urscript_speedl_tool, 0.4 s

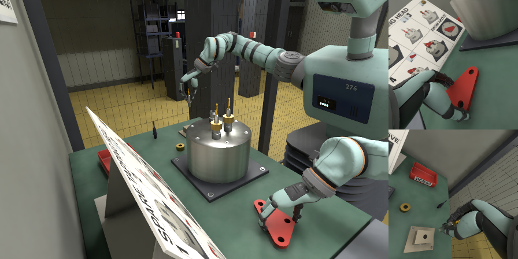R -29 261 814, 0 100 0, -100 0 4, 5, tips 13 30 105, 17 49 106, 4 46 105. L 184 412 347, -1 100 3, 99 0 12, 64, tips 13 -3 105, 17 -79 105, 2 -79 106. Base. Camera 429, -1 44 90, 100 3 0

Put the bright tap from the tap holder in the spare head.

speedl(in_tool([0.100, -0.048, -0.172, 0.00, 0.01, -0.38]), a=5) # right
rq_move(255) # right
set_thumb([0.000, 0.000, 0.000]) # right
set_index([0.000, 0.000, 0.000]) # right
set_middle([0.000, 0.000, 0.000]) # right
speedl(in_tool([0.000, 0.000, 0.000, 0.00, 0.00, 0.00]), a=5) # left
rq_move(102) # left
set_thumb([0.000, 0.000, 0.000]) # left
set_index([0.000, 0.000, 0.000]) # left
set_middle([0.000, 0.000, 0.000]) # left
set_base([0.000, 0.000, 0.000])
